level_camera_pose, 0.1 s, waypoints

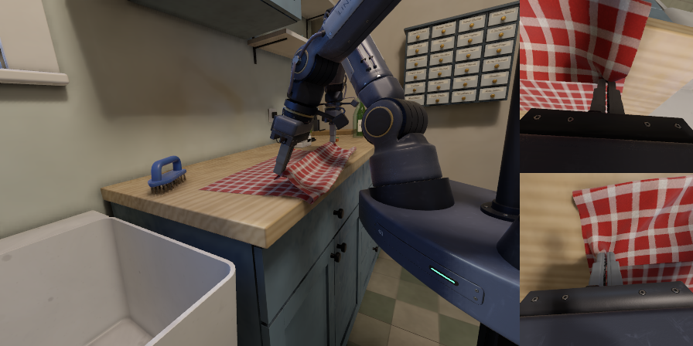R 308 118 1034, -3 100 1, -49 0 -87, 2. L 37 119 535, -34 92 19, -49 0 -87, 3. Camera 1095, -2 23 97, 100 8 0
R577529509497600501451500413002 L509530384466592519451500413003

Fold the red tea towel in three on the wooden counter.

R571537512496600502451500413005 L503536386467593518451499413005
